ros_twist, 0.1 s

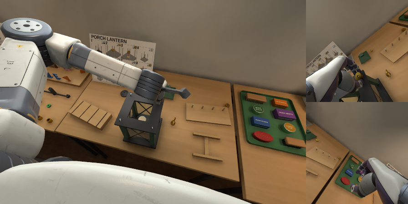R 415 -406 1107, 0 0 -100, 100 -2 0, 22, tips 15 21 124, 15 73 125, 6 43 74, -10 40 66, -21 40 59. L 462 73 983, 0 1 -100, -100 1 0, 19, tips 16 -29 124, 23 -63 125, 6 -62 124, -10 -40 64, -21 -39 58. Base. Head 14 55. Camera 119 19 1454, 56 14 -82, 24 -97 0

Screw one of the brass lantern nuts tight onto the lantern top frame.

right_twist: {linear: {x: 0.000, y: 0.000, z: 0.000}, angular: {x: 0.00, y: 0.00, z: 0.00}}
right_gripper: {position: 0.022}
right_thumb: {thumb_x: 0.000, thumb_y: 0.000, thumb_z: 0.000}
right_index: {index_x: 0.000, index_y: 0.000, index_z: 0.000}
right_middle: {middle_x: 0.000, middle_y: 0.000, middle_z: 0.000}
right_ring: {ring_x: 0.000, ring_y: 0.000, ring_z: 0.000}
right_little: {little_x: 0.000, little_y: 0.000, little_z: 0.000}
left_twist: {linear: {x: -0.005, y: 0.000, z: 0.002}, angular: {x: -0.02, y: 0.00, z: -1.88}}
left_gripper: {position: 0.003}
left_thumb: {thumb_x: 0.000, thumb_y: 0.000, thumb_z: 0.000}
left_index: {index_x: 0.000, index_y: 0.000, index_z: 0.000}
left_middle: {middle_x: 0.000, middle_y: 0.000, middle_z: 0.000}
left_ring: {ring_x: 0.000, ring_y: 0.000, ring_z: -0.018}
left_little: {little_x: 0.000, little_y: 0.000, little_z: 0.000}
cmd_vel: {linear: {x: 0.000, y: 0.000}, angular: {z: 0.00}}
head: {pan: 0.00, tilt: 0.00}
